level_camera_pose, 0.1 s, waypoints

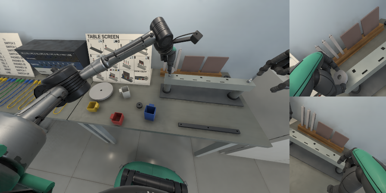R 393 229 238, -17 98 3, 17 0 99, 41, tips 15 8 124, 15 85 126, 6 44 74, -10 41 66, -21 39 60. L 120 302 419, 14 99 -4, -32 0 -95, 21, tips 15 -21 124, 15 -68 125, 7 -45 63, -10 -43 56, -22 -42 51. Base. Head 12 40. Camera 478, -3 78 62, 100 4 0
R598557309483598503517500599041t500500500i500500500m500500500r500500500l500500500 L530576355514599496468500405021t500500500i500500500m500500500r500500500l500500500 B500500500 E500500

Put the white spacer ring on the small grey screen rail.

R598557310483599503517500599042 L531577355514599496467500406006t501487498i501512497r500501500l501501501 E499500
